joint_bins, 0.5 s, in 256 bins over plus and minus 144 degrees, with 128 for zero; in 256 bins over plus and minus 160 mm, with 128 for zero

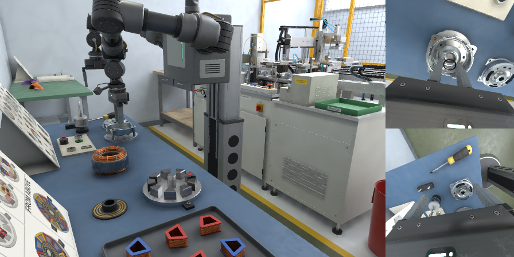R joints 121 39 -119 126 -69 14 83, 440 -271 200, 0 0 -100, -100 0 0, 110. L joints 103 -1 -117 112 -60 2 29, 405 20 82, 0 0 -100, 13 -99 0, 30. Torso joints 795. Base. Camera 596 1175 390, -40 -87 -30, -91 42 -1

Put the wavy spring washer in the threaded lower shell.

128 128 128 128 128 128 128 255 124 127 126 125 129 125 127 63 128 128 128 128
